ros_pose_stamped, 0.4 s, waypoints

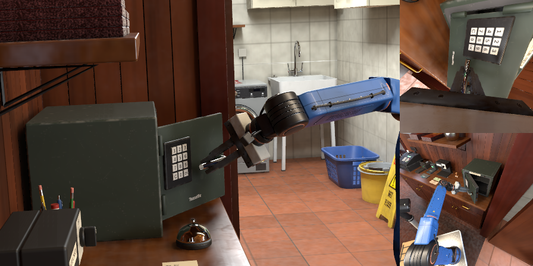R 629 417 1047, 84 7 -53, 53 3 85, 17. Camera -465 1730 1410, 64 -75 -16, -76 -64 -4
pose: {position: {x: 0.6289, y: 0.4167, z: 1.0468}, orientation: {x: 0.597, y: 0.640, z: 0.359, w: 0.325}}
gripper: {position: 0.0169}

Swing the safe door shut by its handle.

pose: {position: {x: 0.6924, y: 0.4215, z: 1.0455}, orientation: {x: 0.463, y: 0.744, z: 0.410, w: 0.252}}
gripper: {position: 0.0001}
